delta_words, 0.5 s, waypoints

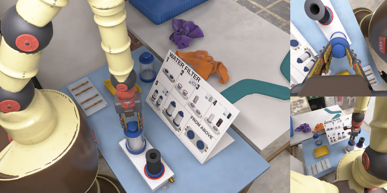R -109 929 583, 0 100 0, -99 0 -12, 43. Camera 1134, -5 79 61, 100 6 0

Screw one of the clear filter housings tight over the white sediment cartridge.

R right 1 down 1 tipnear 1 cw 1 close 9
